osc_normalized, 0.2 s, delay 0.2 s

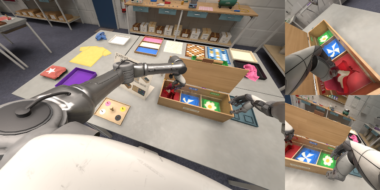R 546 -373 257, 4 26 -97, 98 -17 0, 49, tips 13 18 134, 25 83 135, 7 84 135, -11 84 131. L 675 -54 136, -1 23 -97, -2 97 23, 0, tips 16 -36 134, 23 -51 134, 7 -51 135, -11 -51 132. Base. Head 20 54. Camera 125 22 744, 54 20 -82, 34 -94 0

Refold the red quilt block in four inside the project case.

[0.000, 0.000, 0.000, 0.000, 0.000, 0.000, 0.06, 0.000, 0.000, 0.000, 0.000, 0.000, 0.000, 0.000, 0.000, 0.000, 0.000, 0.000, 0.000, -0.005, 0.125, -0.034, 0.181, 0.006, 0.001, 1.00, 0.000, 0.000, 0.000, 0.000, 0.000, 0.000, 0.000, 0.000, 0.000, 0.000, 0.000, 0.000, 0.000, 0.000, 0.000, 0.000, 0.000]
